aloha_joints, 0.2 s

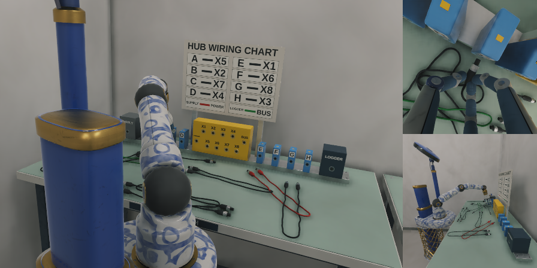R joints -52 59 -24 44 15 65 117, 588 440 61, 26 6 -96, 17 -98 -1, 8, tips 0 -15 147, 7 9 145, -6 7 143. Torso joints 473. Base. Camera -481 -431 545, 80 51 -31, 55 -83 6
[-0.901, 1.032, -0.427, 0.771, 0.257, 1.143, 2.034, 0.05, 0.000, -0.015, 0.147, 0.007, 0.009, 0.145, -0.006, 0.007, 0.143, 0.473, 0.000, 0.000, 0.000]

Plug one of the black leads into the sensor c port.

[-0.888, 1.054, -0.425, 0.728, 0.259, 1.163, 2.034, 0.00, 0.000, -0.001, 0.140, -0.001, -0.001, 0.139, 0.001, 0.000, 0.138, 0.473, 0.000, 0.000, 0.000]
